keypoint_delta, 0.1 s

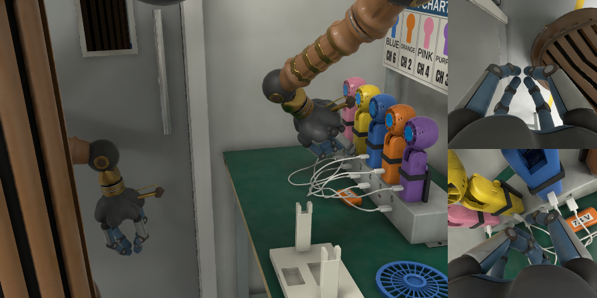R 305 486 1167, 65 70 29, -64 71 -29, 0, tips 0 35 115, 22 0 179, -1 -7 139, -22 1 178. L -275 716 1074, 13 99 9, 82 -6 -57, 16, tips 0 18 179, 18 0 178, 0 -18 179, -17 0 178. Base. Camera 1386, -1 38 93, 100 4 0

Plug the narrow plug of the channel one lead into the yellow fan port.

R499512504507492496508493497t500499505i500500500m501494490r501500500 L500500500496500502504500497t500500500i500500500m500500500r500500500 B500500500
